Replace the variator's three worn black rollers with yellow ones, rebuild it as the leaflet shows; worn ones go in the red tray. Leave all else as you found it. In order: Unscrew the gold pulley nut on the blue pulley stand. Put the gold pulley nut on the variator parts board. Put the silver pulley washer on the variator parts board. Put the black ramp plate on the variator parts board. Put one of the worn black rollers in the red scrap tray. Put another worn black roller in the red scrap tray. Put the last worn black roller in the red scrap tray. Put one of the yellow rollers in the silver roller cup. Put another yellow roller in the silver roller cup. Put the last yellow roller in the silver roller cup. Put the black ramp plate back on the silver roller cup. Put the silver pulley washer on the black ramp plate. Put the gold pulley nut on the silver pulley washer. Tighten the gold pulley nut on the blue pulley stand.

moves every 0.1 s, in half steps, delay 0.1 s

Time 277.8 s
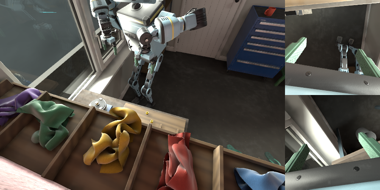C550 R431663499500600500579500439110e410557553 L499646424500600500420500560110e571582450

hold
B501501501
B502505503
B504511505
B507516507
B510520510
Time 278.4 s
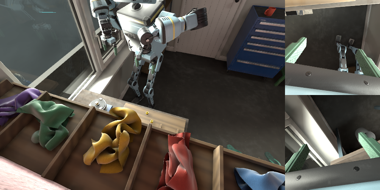C550 R432663497500600500580500440110e411557550 L501646423500600500420500560110e573582448

B511525512
B512529514
B514531515
B515533517
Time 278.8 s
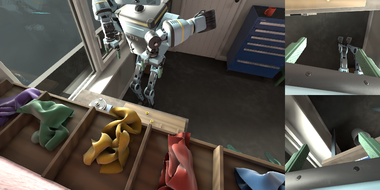C550 R440663484500600500582500442110e417557537 L511646412500600500418500557110e583582441

B516536518
B516537518
B516537518
B515536517
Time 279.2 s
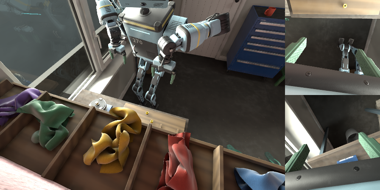C550 R452663467500600500585500447110e427557518 L528646399500600500415500552110e597582431

B515534517
B514532516
B513530515
B512527513
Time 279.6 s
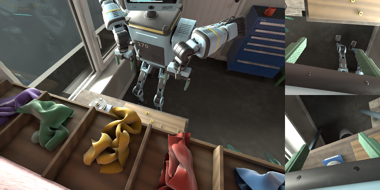C550 R466663450500600501587500451110e438557500 L545646386500600500412500548110e612582422

B510522511
B508517508
B506513506
B504508504
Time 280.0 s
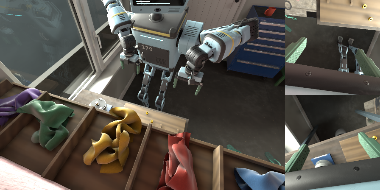C550 R475663439500600501589500454110e445557488 L556646378500600500411500545110e622582417

B502504503
B503504506
B508510514
B514518523
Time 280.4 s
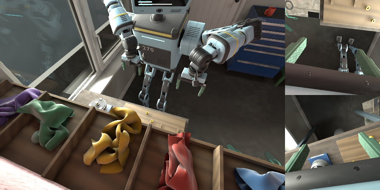C550 R478663436500600500590500456110e447557485 L559646376500600500410500544110e625582415

B519525531
B523530537
B525533541
B525535543
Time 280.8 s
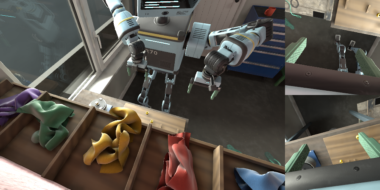C550 R490663421500600501593500464110e455557466 L577646368500600500407500536110e639582413

B525534543
B523531540
B520527534
B516521527
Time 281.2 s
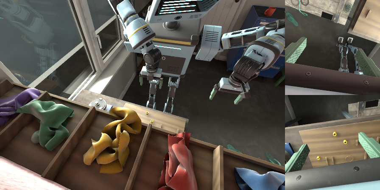C550 R511663400500600501597500476110e471557441 L604646359500600500403500523110e660582412

B511514519
B506507510
hold
hold
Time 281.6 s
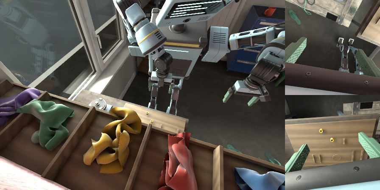C550 R522663391500600501598500482110e479557430 L617647356499600500402500517110e669582412

hold
hold
hold
R480492500500528500460e475500506
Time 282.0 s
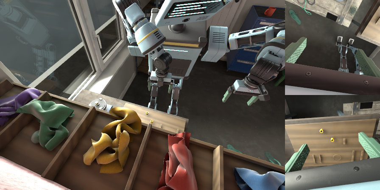C550 R521663392500600500598500482110e479557430 L616646356500600500402500517110e669582412

R456486501500560500460e447502510
R436496501500584500460e430510509
R424510500500600500466e424518507
R420516499500610500500e418526507
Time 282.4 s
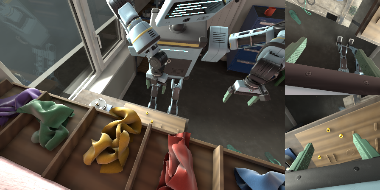C550 R513662392500600500584500446080e469558432 L616646356500600500402500517110e669582412

R420514499500612500500e413530511
R419518503500610500500e411536514
R420516501499610502500e408544517
R420516501499612502500e406556520
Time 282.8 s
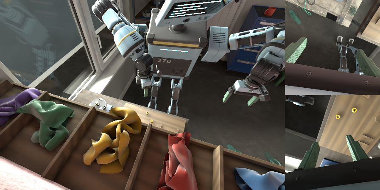C550 R496665392501600501517500401061e450565434 L617646356500600500402500517110e669582412

R419516500500612500500e405564528
R419516500500612500500e407572534
R420516501500610500500e412584538
R420516501500610500500e417594542
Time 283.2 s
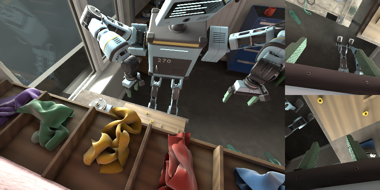C550 R479669393501600501438501422061e429579440 L617646356500600500402500517110e669582412

R419516500499612502500e427598545
R420516501499612502500e439600546
R422518503500610500500e453592544
R419516500500610500500e466562550
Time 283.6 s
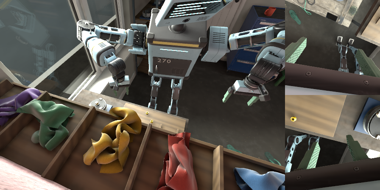C550 R461673393500600500400500494061e413601450 L617646356500600500402500517110e669582412

R419518503500612500500e476550544
R420516501500612500500e482538542
R422514500500610500500
R422518503500610500500
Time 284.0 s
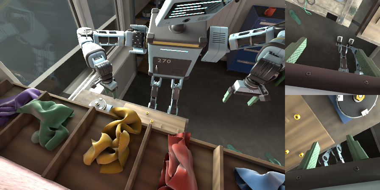C550 R444676394500600500429500570061e407612461 L617646356500600499402500517110e669582412

R420516501499610502500
R420516501500610500500
R423516501500606500500
R433514501500592500500
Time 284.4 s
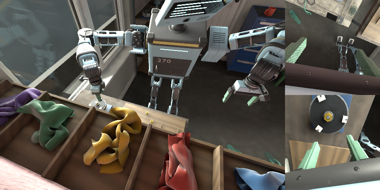C550 R427680394500600500504500600061e406617468 L617646356500600500402500517110e669582412

R452510500500570500500
R474504500499540502500
R493500499
R500500500
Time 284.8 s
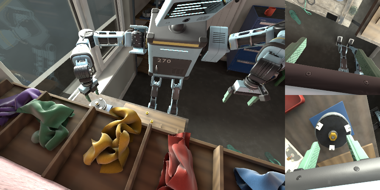C550 R416682395500600500555500584060e405619470 L616646356500600500402500517110e669582412

R500500500
hold
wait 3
R499500502
hold
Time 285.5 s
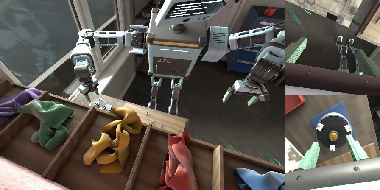C550 R416682395500600500555500584060e405619470 L617646356500600500402500517110e669582412

hold
hold
R505514496501512498472
R509530495501522498500
R511542493500530500500
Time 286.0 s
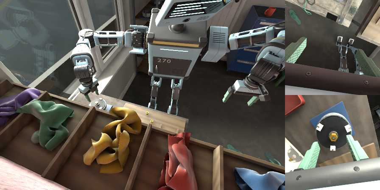C550 R416683395500600500558500582060e405620470 L617646356500600500402500517110e669582412

R511544493500532500500
R509534495500526500500
R507522498500514500500
R503524500500506500500
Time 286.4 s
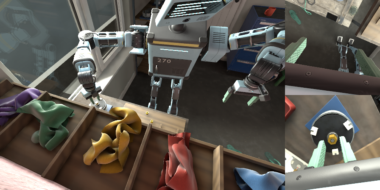C550 R418692393500600501574500568032e405620467 L617646356500600500402500517110e669582412

R500528500
R500518500
hold
R500500500
